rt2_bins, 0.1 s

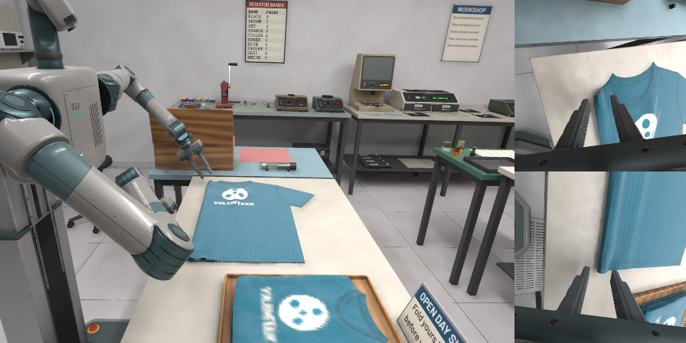R 378 -34 50, 51 0 -86, 86 0 51, 38. L 375 611 51, 52 1 -86, 86 0 52, 38. Base. Camera 590 -935 651, 2 94 -35, 100 -1 3

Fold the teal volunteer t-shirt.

0 133 129 140 128 138 128 166 133 126 140 128 138 128 166 128 128 128
